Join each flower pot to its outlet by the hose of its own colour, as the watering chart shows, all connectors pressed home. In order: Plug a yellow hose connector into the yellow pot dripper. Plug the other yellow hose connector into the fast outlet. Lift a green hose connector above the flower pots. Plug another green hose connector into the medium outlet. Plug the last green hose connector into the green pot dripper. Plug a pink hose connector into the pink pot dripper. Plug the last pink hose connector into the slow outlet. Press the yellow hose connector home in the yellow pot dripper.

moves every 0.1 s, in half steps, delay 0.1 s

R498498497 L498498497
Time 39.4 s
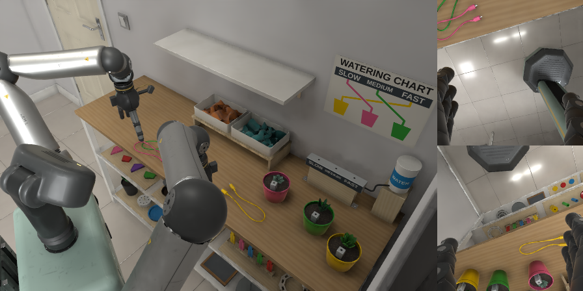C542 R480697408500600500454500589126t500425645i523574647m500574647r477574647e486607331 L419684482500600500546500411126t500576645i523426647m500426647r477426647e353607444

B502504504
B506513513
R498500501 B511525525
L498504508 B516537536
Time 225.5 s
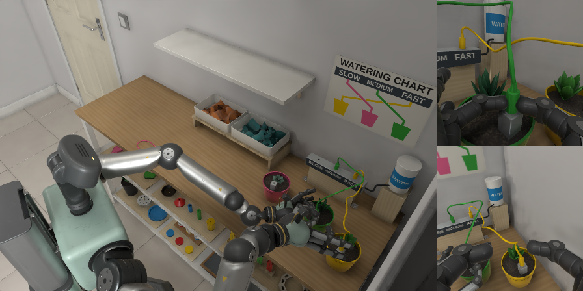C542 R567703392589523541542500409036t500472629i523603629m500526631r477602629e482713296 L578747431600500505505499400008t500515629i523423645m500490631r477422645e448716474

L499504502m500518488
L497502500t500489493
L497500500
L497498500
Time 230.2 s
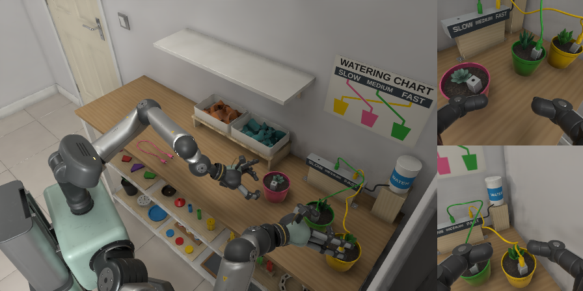C542 R568703392588523541542500409036t500472629i523603629m500526631r477602629e481713296 L524732453586551503505498400048t500533629i523398629m500468631r477398629e424692513

L438500561495476516500t500503503m500497504e462450505
L437502566495476516500t500502502m500499502e450430498
L439502567497476515500t500502503m500498503e443422493
L439504567497476515500t500501501m500499501e443430493
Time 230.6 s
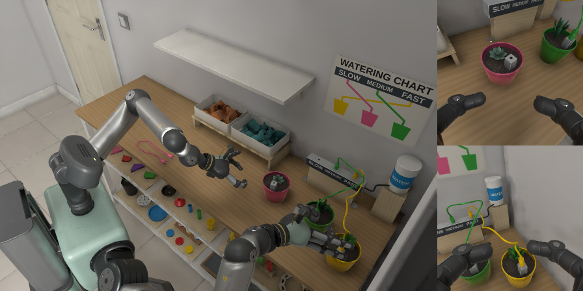C542 R568703392588523541542500409036t500472629i523603629m500526631r477602629e482714296 L512733467578561516523496403054t500536633i523398629m500465635r477398629e413679514

L439504567495476516500t500502503m500498503e446442493
L441504568495476516500t500501501m500499501e452458498
L440504570495474516500t500503503m500498503e455464497
L438506569495472516500t500501501m500500501e456466496
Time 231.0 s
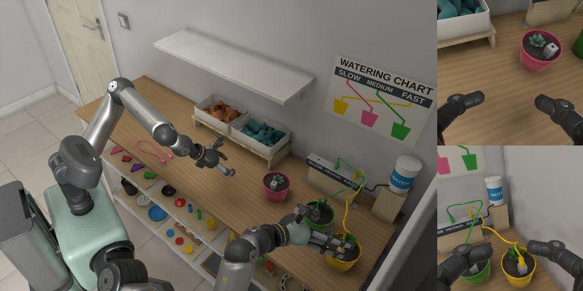C542 R568703392588523541542500409036t500472629i523603629m500526631r477602629e482714296 L499734483566570527541497409058t500538636i523398629m500463637r477398629e401668514

L439506564495472516500t500503503m500498503e459464488
L443506558495472516500t500501501m500499501e465464480
L451504551493470513500t500503504m500497504e474472481
L457504543490470510500t500501501m500499501e479476482
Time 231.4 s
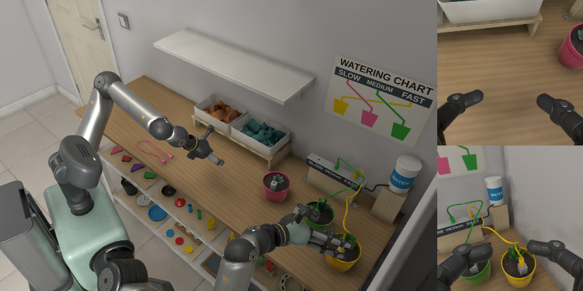C542 R568703392588523541542500409036t500472629i523603629m500526631r477602629e482714296 L487736496552577536559498420063t500541639i523398629m500460640r477398629e393661511

L459504539488470506500t500502504m500497504
L459504537489468502500t500500501m500500501
L461504536489468502500t500501503m500498504e489500505
L465504534489468502500t500500501m500500501e487492498
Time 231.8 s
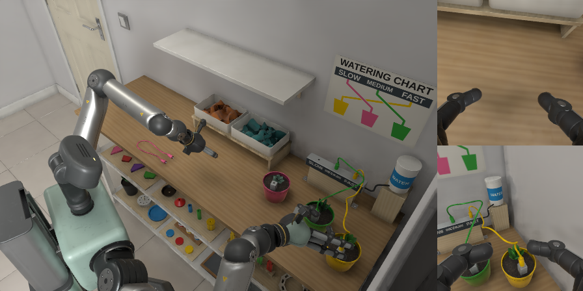C542 R568703392588523541542500409036t500472629i523603629m500526631r477602629e482714296 L480737503542582540575494434067t500543641i523398629m500458643r477398629e390660511

L468502531487468501500t500503503m500497503
L467502528487468501500t500501501m500499501
L468504531487468501500t500503502m500497502e490496497
L469504529490470500500t500501501m500499501e489488487
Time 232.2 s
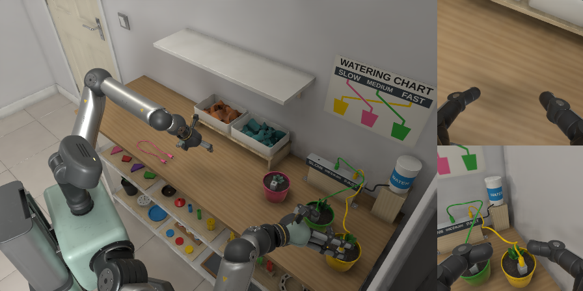C542 R568703392588523541542500409036t500472629i523603629m500526631r477602629e482714296 L472739511530587540590489457072t500545644i523398629m500456646r477398629e386659512

L471502526490470500500t500503501m500498501
L472502524487468501500t500501501m500500501
L474502526487468501500t500503500m500498500
L472502524489468502500t500501500m500499500
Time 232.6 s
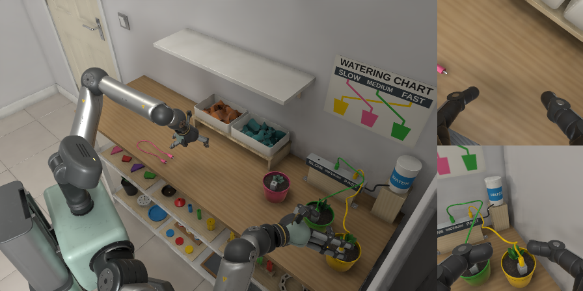C542 R568703392588523541542500409036t500472629i523603629m500526631r477602629e482714296 L466739516520590539597487480076t500548645i523398629m500454647r477398629e384659513

L474502523487468501500t500503500m500497500e498502503
L474504523487468501500t500501500m500499500e494498498
L474504523488468499500t500503500m500497500
L474504523487470501500t500501500m500499500
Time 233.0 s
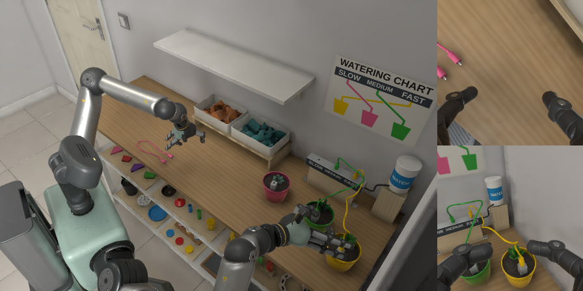C542 R568703392588523541542500409036t500472629i523603629m500526631r477602629e482714296 L462740521512593534599486502079t500549645i523398629m500452647r477398629e383659513

L474504526487470501500t500503500m500497500
L475506524489468502500t500501500m500499500e498500503
L475506524489468502500t500504500m500497500
L475506524490468500500t500501500m500499500
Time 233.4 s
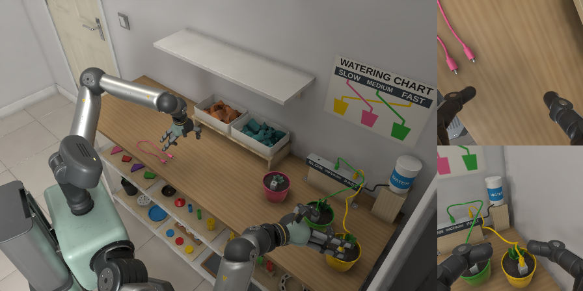C542 R568703392588523541542500409036t500472629i523603629m500526631r477602629e482714296 L456742526503596527595489530084t500551645i523398629m500450647r477398629e381660516

L475510524488468499500t500504500m500496500
L475510524487470501500t500501500m500499500e494506508
L472510524487470501500t500504500m500496500
L472510524487468501500t500501500m500499500
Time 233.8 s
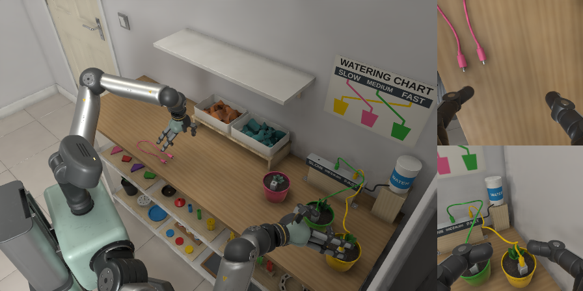C542 R568703392588523541542500409036t500472629i523603629m500526631r477602629e482714296 L451744532497598518585493552088t500554645i523398629m500448647r477398629e379662519

L471514526487468501500t500504500m500497500
L470516528488470499500t500501500m500499500
L469522529490470497500t500504500m500497500
L467528528489470495500t500501500m500499500
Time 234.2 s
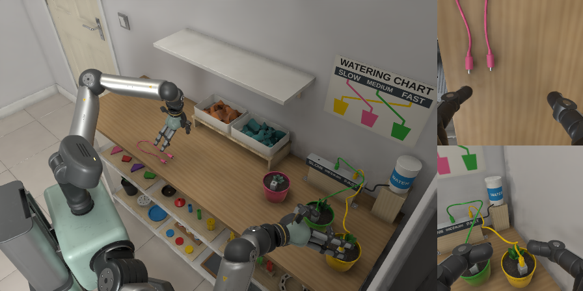C542 R568703392588523541542500409036t500472629i523603629m500526631r477602629e482714296 L445748537495600508570498571093t500556645i523398629m500445647r477398629e375667525

L470540525490474493500t500504500m500497500e468530531
L475548521493480493500
L482540514495486494500
L487528508496490495500
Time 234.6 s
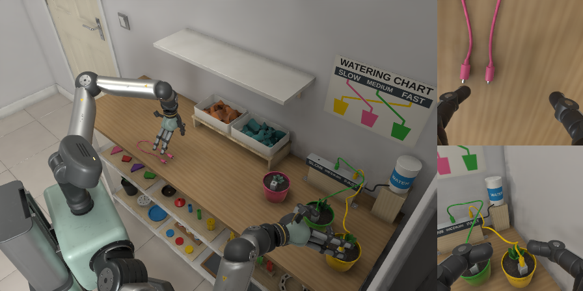C542 R568703392588523541542500409036t500472629i523603629m500526631r477602629e482714296 L440757542499600501558500582098t500559645i523398629m500443647r477398629e367674531

L493512503
hold
L498498499
hold
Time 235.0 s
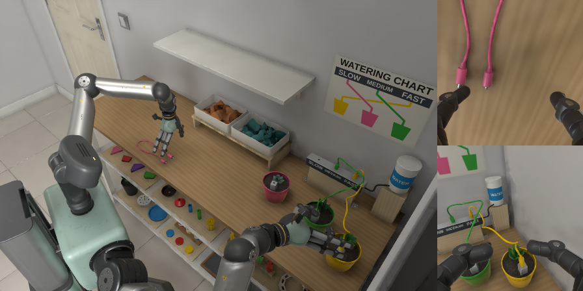C542 R568703392588523541542500409036t500472629i523603629m500526631r477602629e482714296 L439759542500600500556500583099t500559645i523398629m500443647r477398629e366675533

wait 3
L499500502
hold
Lm500499500
L498498499
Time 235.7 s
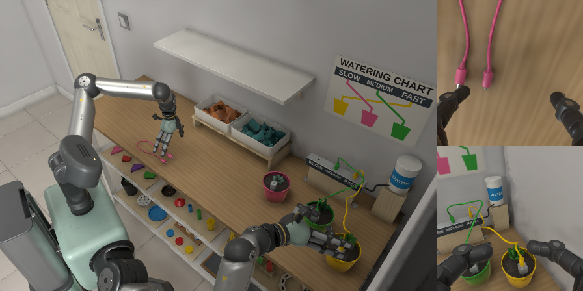C542 R568703392588523541542500409036t500472629i523603629m500526631r477602629e482714296 L439759543500600500556500583099t500559645i523398629m500442647r477398629e366676533

hold
L500506497
L501518496
L501528496
L500534497
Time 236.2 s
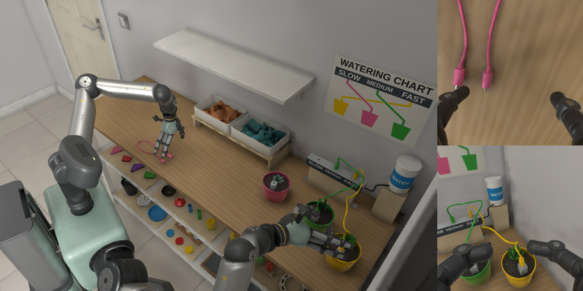C542 R568703392588523541542500409036t500472629i523603629m500526631r477602629e482714296 L440763542500600500556500583100t500560645i523398629m500442647r477398629e367677534

L500536500
L500534500
L498528499
L498518499
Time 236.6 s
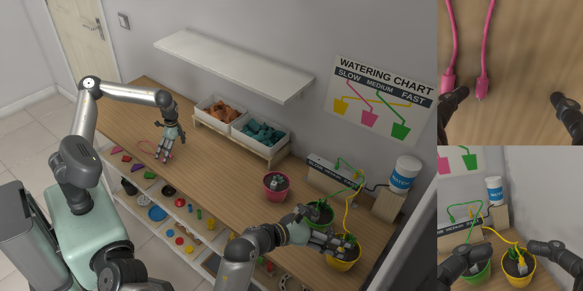C542 R568703392588523541542500409036t500472629i523603629m500526631r477602629e482714296 L440770542500600500556500583100t500560645i523398629m500442647r477398629e368680536

L498510499
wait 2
L497498500t500498500m500501500
Lt500496500m500504500
Li500501501m500505500r500501501
Lt500499500i500499500m500500499r500499500
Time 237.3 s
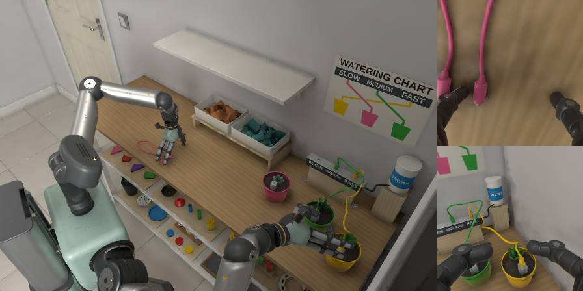C542 R568703392588523541542500409036t500472629i523603629m500526631r477602629e482714296 L440772542500600500556500583098t500558645i523398629m500443647r477398629e368681536

Lm500499500
Lt500498500i500501501m500505500r500501501
Lt500500499i500501500m500502500r500501500
Lt500497500i500501500m500505500r500499499
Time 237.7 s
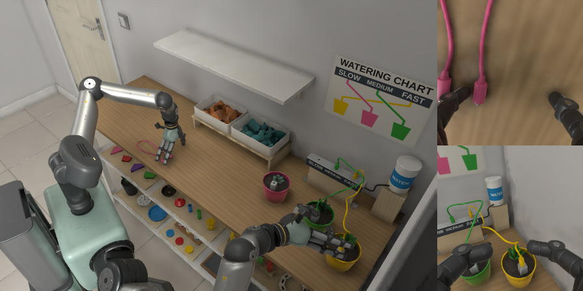C542 R568703392588523541542500409036t500472629i523603629m500526631r477602629e482714296 L440772542500600500556500583092t500557645i523398629m500447647r477399631e368681536

Lt500496500i500499499m500503500
Lm500503500
Lt500496500
Lt500500501m500502500
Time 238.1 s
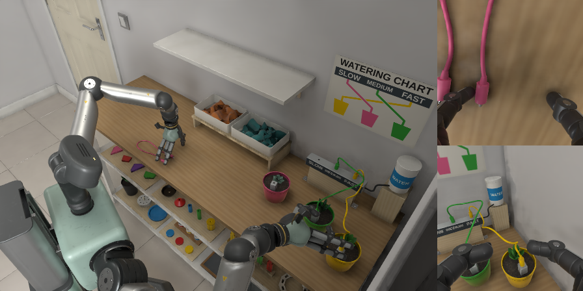C542 R568703392588523541542500409036t500472629i523603629m500526631r477602629e482714296 L440772542500600500556500583086t500554645i523397629m500450647r477399631e368681536

Lt500497500i500503502m500508500r500499499
Lt500499500i500500501m500501500r500498498
Lt500497500m500503500
Lt500493500i500501502m500508500r500500499
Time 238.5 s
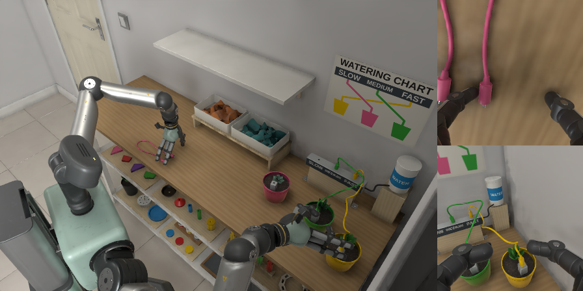C542 R568703392588523541542500409036t500472629i523603629m500526631r477602629e482714296 L440772542500600500556500583080t500552645i523399630m500454647r477400631e368681536

Lt500498500i500499500m500502500r500498498
Lt500496500
Lt500499500m500501500
Lt500496500i500502502m500508499r500498498
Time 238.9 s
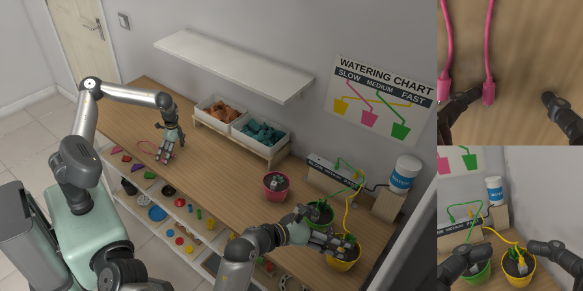C542 R568703392588523541542500409036t500472629i523603629m500526631r477602629e482714296 L440772542500600500556500583074t500548645i523398630m500457647r477401632e368681536

Lt500499500i500500499m500500498r500496497
Lt500496497m500500496
Lt500496496
Lt500497500i500498499m500503499r500499499
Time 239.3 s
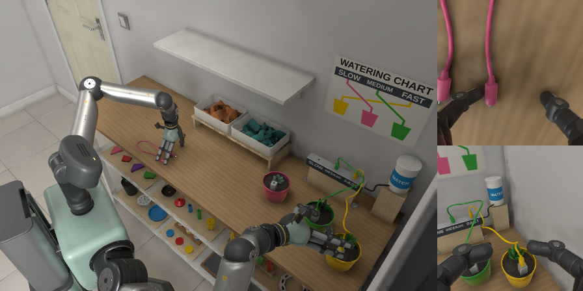C542 R568703392588523541542500409036t500472629i523603629m500526631r477602629e482714296 L440772542500600500556500583068t500545644i523400632m500460644r477399630e368681536

Lt500499499i500496497m500500499r500499499
Lt500500498
hold
Lt500500498
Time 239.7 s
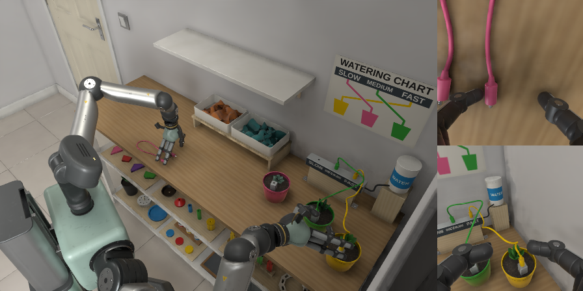C542 R568703392588523541542500409036t500472629i523603629m500526631r477602629e482714296 L440772542500600500556500583065t500543641i523399630m500460643r477397629e368681536

Lm500499500
hold
L499502502i500498498
L499504502t500498498m500501498
L497506500t500498500i500499499m500503500
L498506499t500495499i500501501m500508499r500504503
